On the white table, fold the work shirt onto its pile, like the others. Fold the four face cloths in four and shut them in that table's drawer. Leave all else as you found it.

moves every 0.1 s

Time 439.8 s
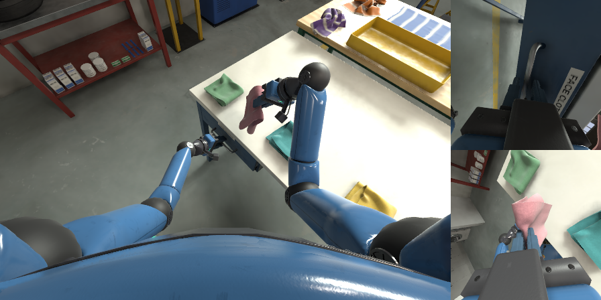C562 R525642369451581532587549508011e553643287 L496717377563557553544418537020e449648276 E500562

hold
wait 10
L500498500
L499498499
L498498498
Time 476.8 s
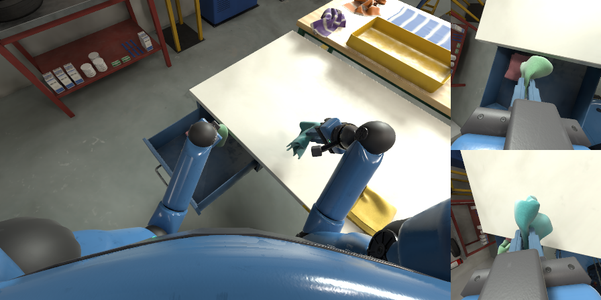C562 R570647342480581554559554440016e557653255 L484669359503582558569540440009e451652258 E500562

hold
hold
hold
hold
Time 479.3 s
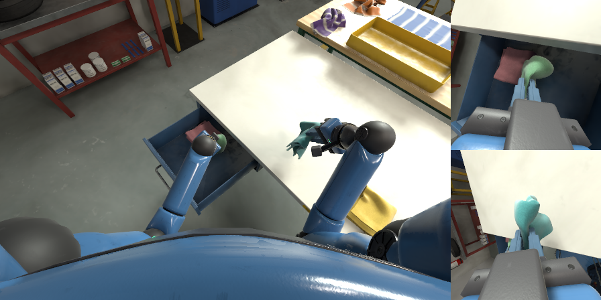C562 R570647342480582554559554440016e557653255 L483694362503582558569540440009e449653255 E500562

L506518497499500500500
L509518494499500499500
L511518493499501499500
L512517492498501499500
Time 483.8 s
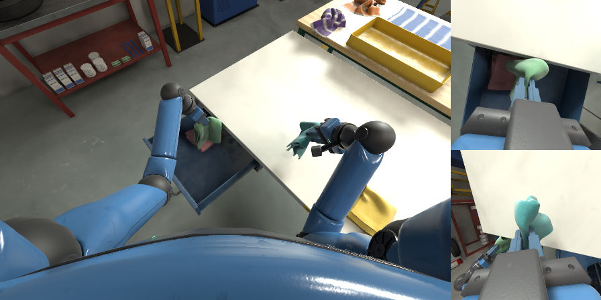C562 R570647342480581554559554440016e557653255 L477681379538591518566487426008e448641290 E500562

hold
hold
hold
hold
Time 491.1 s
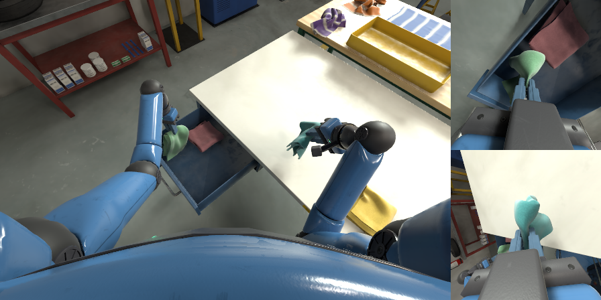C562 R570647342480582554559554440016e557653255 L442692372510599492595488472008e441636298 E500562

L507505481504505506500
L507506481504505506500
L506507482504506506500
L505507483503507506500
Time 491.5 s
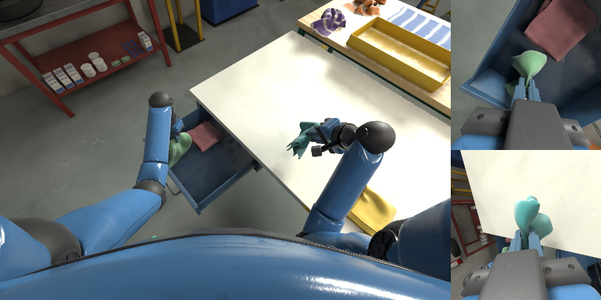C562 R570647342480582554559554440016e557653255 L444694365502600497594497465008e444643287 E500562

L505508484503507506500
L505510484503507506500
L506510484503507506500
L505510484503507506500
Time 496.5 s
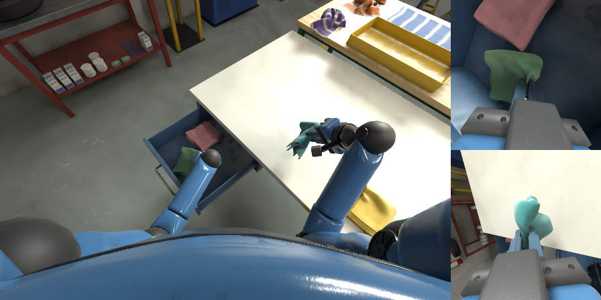C562 R570647342480581554559554440016e557653255 L470718347473590533584539462007e450652256 E500562

L501500499501496500500
L500500500
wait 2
L500500500500500500520
hold
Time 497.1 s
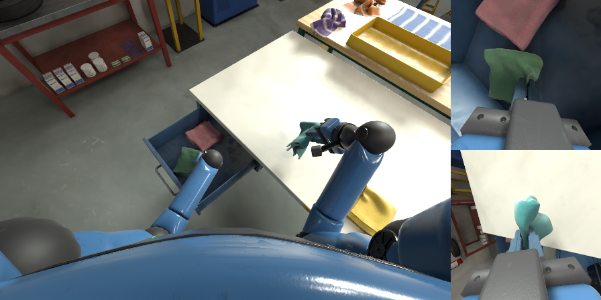C562 R570647342480581554559554440016e557653255 L470718346472590533585539466007e451652256 E500562

hold
hold
hold
hold
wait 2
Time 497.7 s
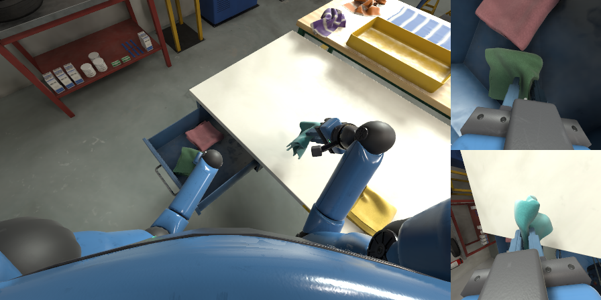C562 R570647342480581554559554440016e557653255 L470719346472590533585539466027e451652256 E500562

L505493497
L510486493
L512478490
L511473490
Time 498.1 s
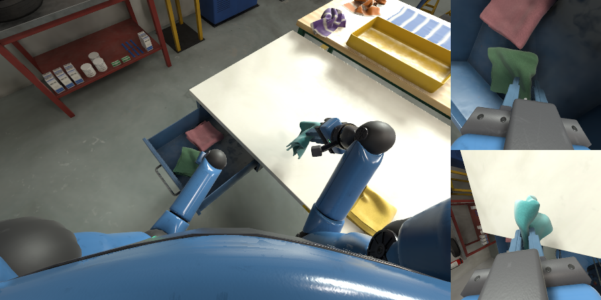C562 R570647342480582554559554440016e557653255 L474711343472590534585539466027e451652255 E500562

L506469494500500499500
L499467498500501498500
L491466501500502498500
L486466502500502497500
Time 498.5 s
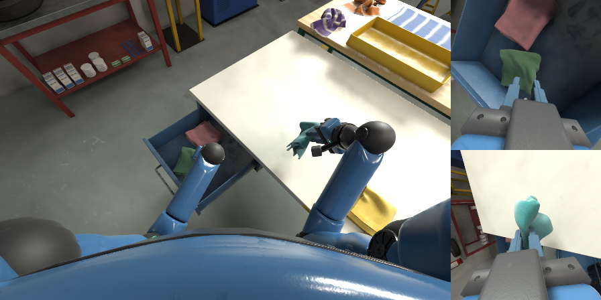C562 R570647342480581554559554440016e557653255 L473696342476591534586537464027e449653253 E500562

L484469502501502497500
L482473502501502498500
L481477503500502498500
L480480503500501498500
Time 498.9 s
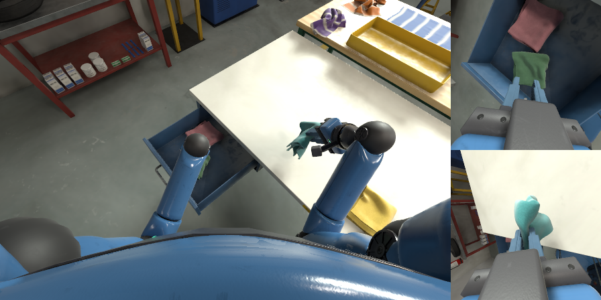C562 R570647342480581554559554440016e557653255 L465684344481591536586533462027e447653251 E500562

L479482504501501498500
L477483504501501498500
L475484505500501499500
L473484505500502499500
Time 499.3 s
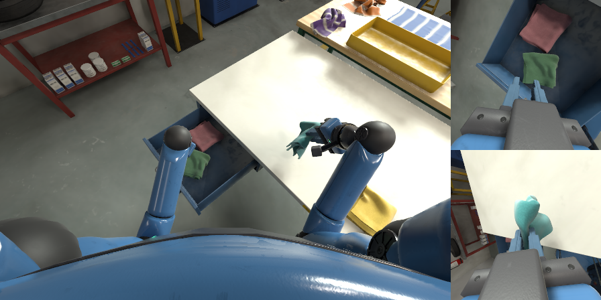C562 R570647342480581554559554440016e557653255 L454677346484592537586531460027e447653251 E500562

L471485506501502498500
L470486506501501498500
L468487506500501498500
L466489507500502498500
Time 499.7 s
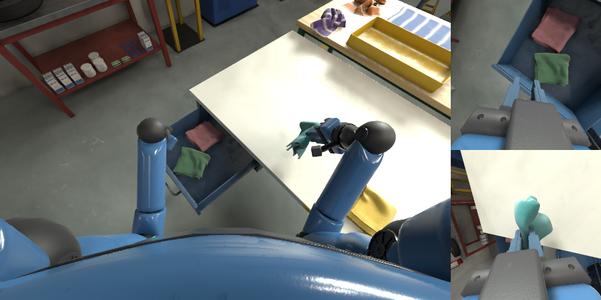C562 R570647342480581554559554440016e557653255 L440671348489592538586528458027e445653254 E500562

L464490508
L462491508501501499500
L461493509501501498500
L461496508500501498500
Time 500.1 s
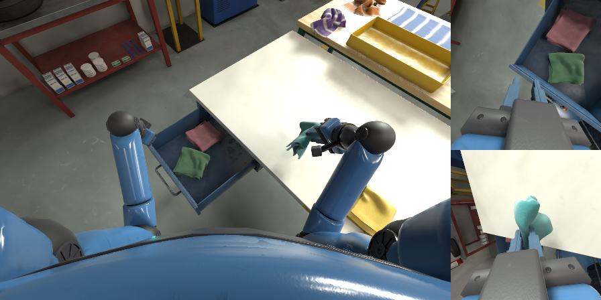C562 R570647342480581554559554440016e557653255 L425668351492592539586526457027e442652259 E500562

L467497507500501499500
L476498505500501499500
L488499502
hold
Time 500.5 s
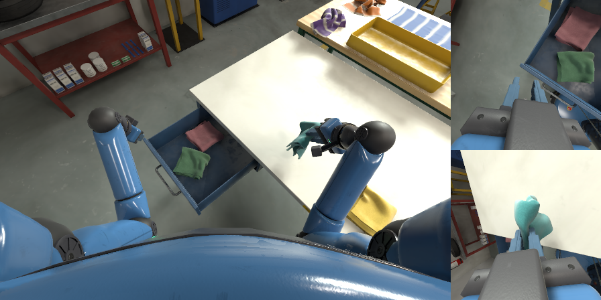C562 R570647342480582554559554440016e557653255 L414667354494592539586524455027e439651264 E500562

L500500500
hold
hold
hold
R492499501
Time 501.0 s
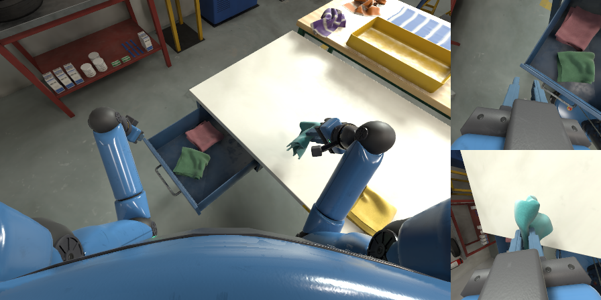C562 R570647342480582554559554440016e557653255 L414667354494592539586525455027e439651264 E500562

R482499503
R472500505499499501500
R465500506
R462499507499499501500
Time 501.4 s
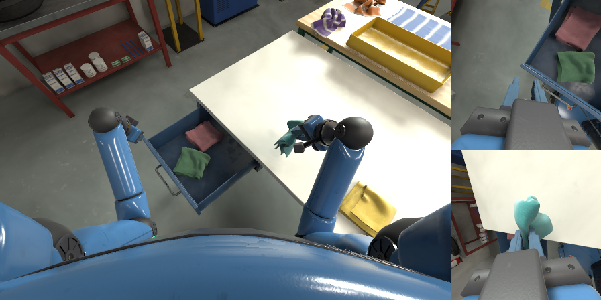C562 R556647344479582553559554440016e555653255 L414667354494592539586525455027e439651264 E500562

R462499506498499501500
R462499506
R462499507499500501500
R462500506499500501500
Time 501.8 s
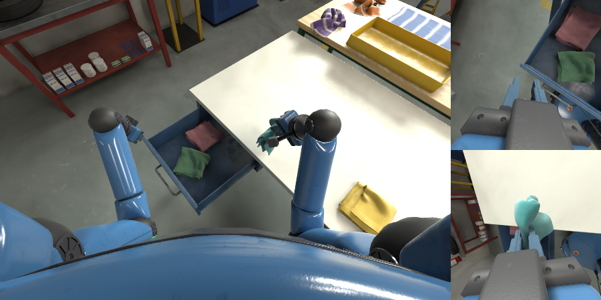C562 R539647347479584551559552439016e553652258 L414667354494592539586525455027e439651264 E500562

R463500506499499501500
R463499506498499501500
R462499506498499501500
R461500506498499501500
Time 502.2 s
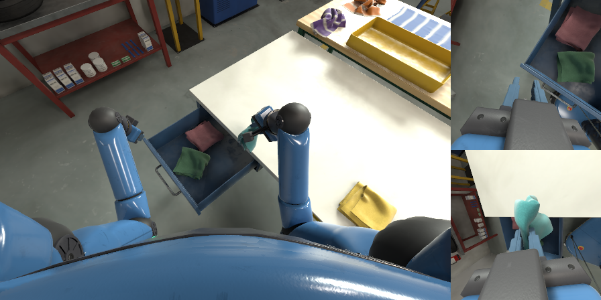C562 R524647349478585548559551438016e549651263 L414667354494592539586525455027e439651264 E500562

R460501505498500501500
R458501504498500500500
R456502504497500500500
R456503504497500501500
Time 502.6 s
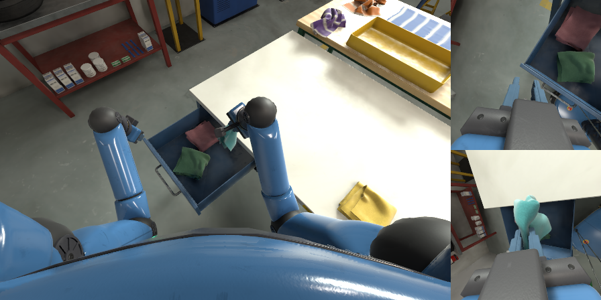C562 R503648352478587544559548436016e542649269 L414667354494592539586525455027e439651264 E500562

R457504504497500501500
R460504504497500501500
R464505505497499501500
R470506506497500500500
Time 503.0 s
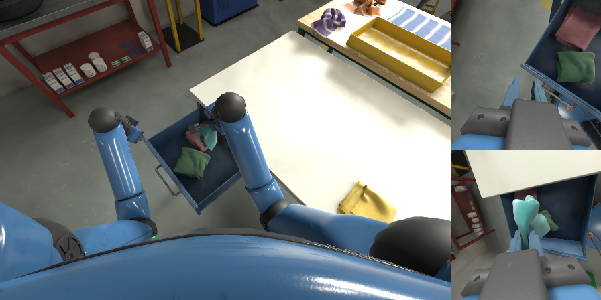C562 R486651354477589540559546434016e535646275 L414667354494592539586525455027e439651264 E500562

R475507507497500500500
R481511508494500497500
R487518508491500495500
R490526507490500493500
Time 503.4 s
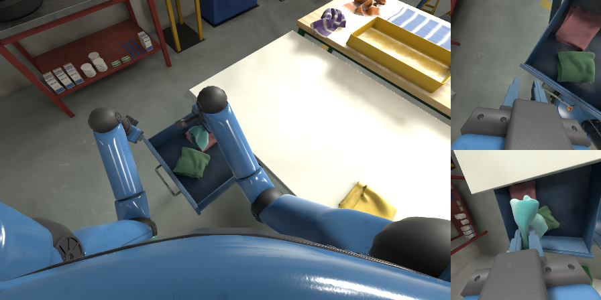C562 R478658357482594530561535429016e528642281 L414667354494592539586525455027e439651264 E500562

R491534506489500493500
R492540506489500493500
R494542505490500493500
R496536503492500494500
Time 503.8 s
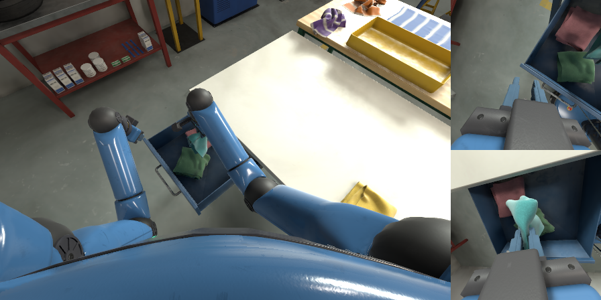C562 R475676360493599515564516425016e524638287 L414667354494592539586525455027e439651264 E500562

R498526501494500496500
R500513500
hold
hold
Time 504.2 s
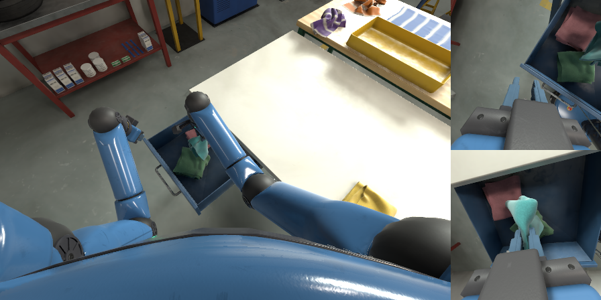C562 R474681360496599511564511424016e522636289 L414667354494592539586525455027e439651264 E500562

hold
hold
R500500500499500500500
hold
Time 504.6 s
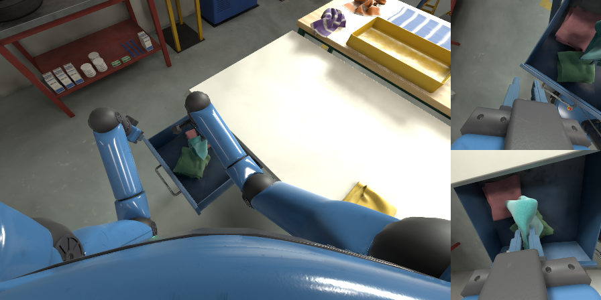C562 R474681360495599511564511424016e522636289 L414667354494592539586525455027e439651264 E500562

hold
hold
hold
hold
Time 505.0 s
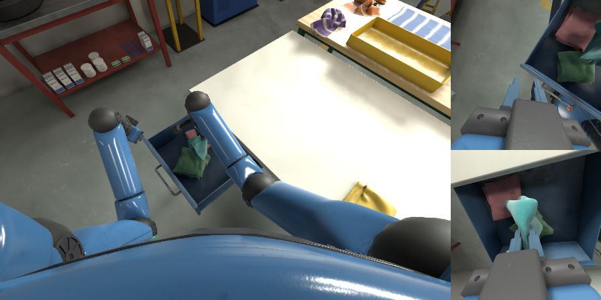C562 R474681360495599511564511424016e522636289 L414667354494592539586525455027e439651264 E500562

hold
hold
R500500501500501499500
R499500505500503499500
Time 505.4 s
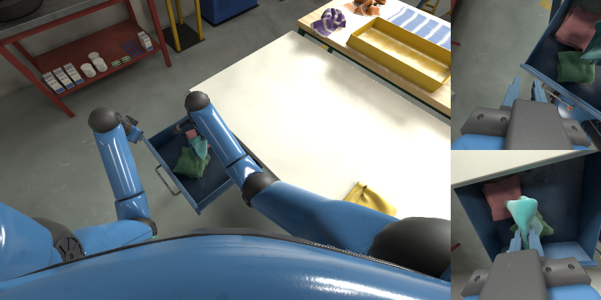C562 R474681361496599511563511423016e522636289 L414667354494592539586525455027e439651264 E500562

R498501511500506499500
R499503516500510499500
R500504518500513499500
R502506515501515499500
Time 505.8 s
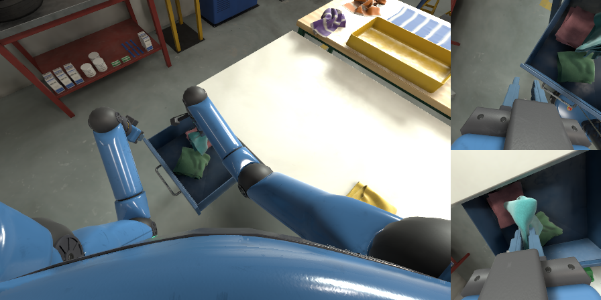C562 R474683367500599511550509414016e519631294 L414667354494592539586525455027e439651263 E500562

R503508512501515499500
R504509508501514499500
R506509505501513498500
R508512500
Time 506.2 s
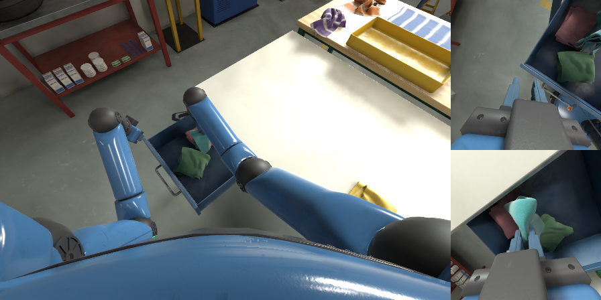C562 R476687371504599512532510406016e518628297 L414667354494592539586525455027e439651264 E500562

R510514495500500499500
R512514492501497499500
R513511490501496499500
R515509487501496499500
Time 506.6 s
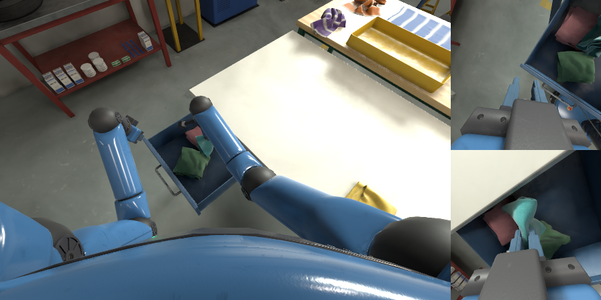C562 R481693367505599513536510407016e522633293 L414667354494592539586525455027e439651264 E500562

R515507486501496499500
R515505486501495499500
R515505486501495499500
R515506486501496499500
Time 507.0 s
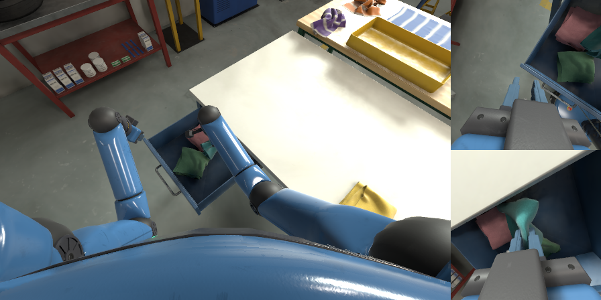C562 R488696361505599515542512410016e528640285 L414667354494592539586525455027e439651264 E500562

R515507487501496499500
R514508488500495499500
R514510488500494499500
R514512489499494498500
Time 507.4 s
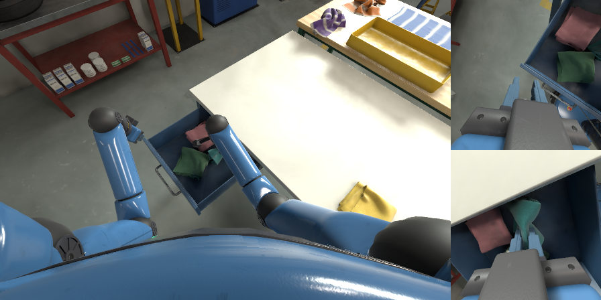C562 R495700355505599516549512414016e533645278 L414667354494592539586525455027e439651264 E500562

R513513489499495498500
R512514489500495498500
R512514490500495498500
R511515491499494498500
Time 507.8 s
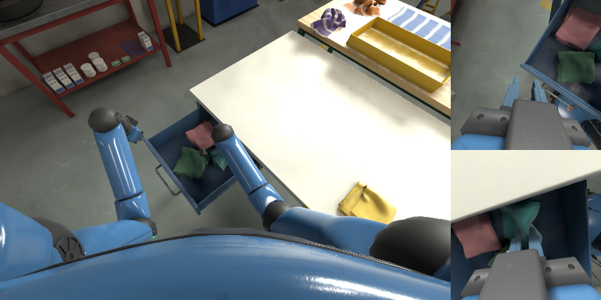C562 R500706351507598516556509418016e536647273 L414667354494592539586525455027e439651264 E500562

R510516491499494498500
R510517491499495498500
R509516492499495499500
R507513494499496499500
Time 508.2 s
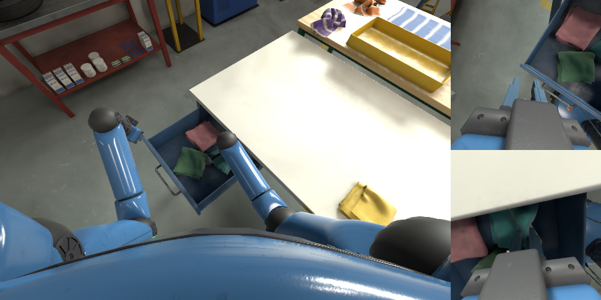C562 R504713347508599515563507422016e539649269 L414667354494592539586525455027e439651264 E500562

R505510496499497499500
R502505498
hold
hold
R500500500500500500519
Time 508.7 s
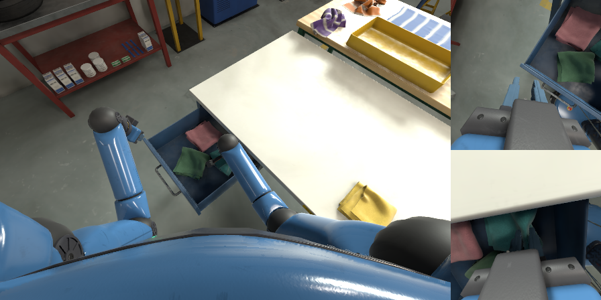C562 R505715346508599514564506424016e540649269 L414667354494592539586525455027e439651264 E500562

hold
hold
hold
hold
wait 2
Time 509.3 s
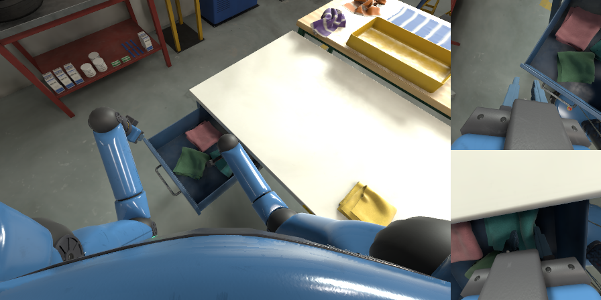C562 R505716346508599514564506424035e540649269 L414667354494592539586525455027e439651264 E500562

R498490497
R496480495
R496471494
R497463494500500500505
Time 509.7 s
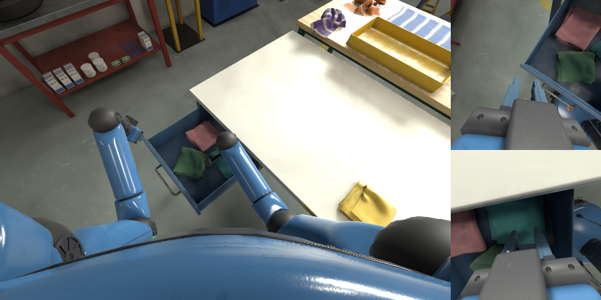C562 R504707345508599515564506424035e540650267 L414667354494592539586525455027e439651264 E500562

R500456495502499501500
R502452497503499502504
R504452497504500503500
R506455497504500503500
